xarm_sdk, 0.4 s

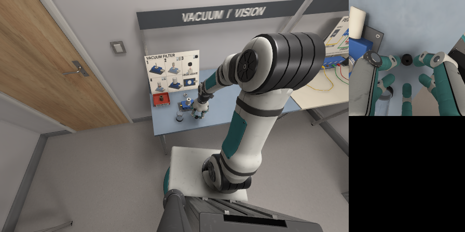R 457 56 67, 0 0 -100, -97 22 0, 47, tips 0 -32 147, 29 -10 146, 18 25 146, -18 25 146, -30 -10 146. Camera 8 192 785, 50 4 -87, 8 -100 0
arm.set_servo_cartesian([457.3, 55.7, 67.0, -179.9, -0.1, -102.9])
arm.set_gripper_position(250)
arm.move_thumb(0.0, -31.6, 146.7)
arm.move_index(29.5, -9.6, 146.4)
arm.move_middle(18.0, 25.1, 146.3)
arm.move_ring(-18.2, 25.5, 146.2)
arm.move_little(-29.5, -9.7, 146.5)

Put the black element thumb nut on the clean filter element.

arm.set_servo_cartesian([457.1, 55.4, 44.0, -180.0, -0.1, -102.4])
arm.set_gripper_position(253)
arm.move_thumb(0.0, -32.2, 146.8)
arm.move_index(29.0, -9.6, 146.3)
arm.move_middle(17.9, 25.6, 146.4)
arm.move_ring(-18.2, 25.6, 146.1)
arm.move_little(-28.9, -9.6, 146.4)
